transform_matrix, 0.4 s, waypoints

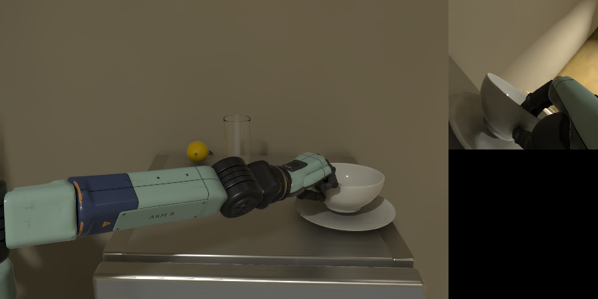R 458 572 69, 10 67 -74, 5 74 68, 0, tips 15 40 123, 24 54 125, 7 55 124, -10 43 56, -22 42 51. Camera 948 -120 449, -70 63 -33, 67 74 -1
matrix: -0.994 0.046 0.104 0.458 0.104 0.736 0.669 0.572 -0.046 0.676 -0.736 0.069; gripper: 0.000; thumb: 0.015 0.040 0.123; index: 0.024 0.054 0.125; middle: 0.007 0.055 0.124; ring: -0.010 0.043 0.056; little: -0.022 0.042 0.051

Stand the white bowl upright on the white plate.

matrix: -0.994 0.060 0.089 0.458 0.105 0.715 0.691 0.571 -0.022 0.697 -0.717 0.061; thumb: 0.021 0.067 0.110; index: 0.021 0.042 0.120; middle: 0.005 0.039 0.114
